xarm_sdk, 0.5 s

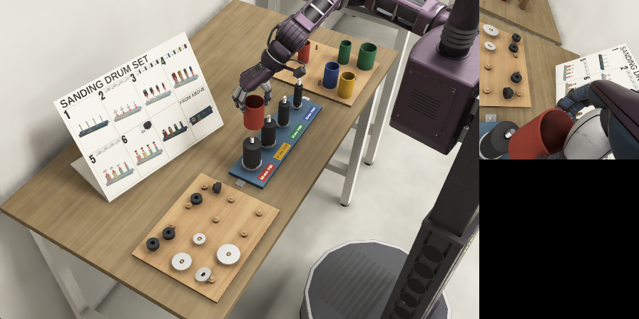R 419 209 209, 0 -1 -100, 51 86 -1, 49, tips 13 8 105, 20 68 105, 5 69 105, -9 36 48, -19 35 43. Base. Camera -213 974 1107, 44 -50 -74, -75 -66 0
arm.set_servo_cartesian([419.2, 208.8, 208.6, -179.6, 0.3, 149.4])
arm.set_gripper_position(513)
arm.move_thumb(12.8, 7.5, 104.6)
arm.move_index(20.4, 68.4, 105.5)
arm.move_middle(4.8, 69.2, 105.4)
arm.move_ring(-8.5, 36.3, 47.6)
arm.move_little(-18.5, 34.8, 43.3)
base.move(0.0, 0.0, 0.0)

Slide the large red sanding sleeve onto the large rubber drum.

arm.set_servo_cartesian([404.8, 233.7, 197.7, -179.9, 0.2, 149.9])
arm.set_gripper_position(341)
arm.move_thumb(13.9, 27.9, 102.5)
arm.move_index(19.3, 57.4, 104.4)
arm.move_middle(4.8, 60.2, 103.4)
arm.move_ring(-8.5, 35.5, 48.1)
arm.move_little(-17.9, 34.5, 43.3)
base.move(0.0, 0.1, 0.0)
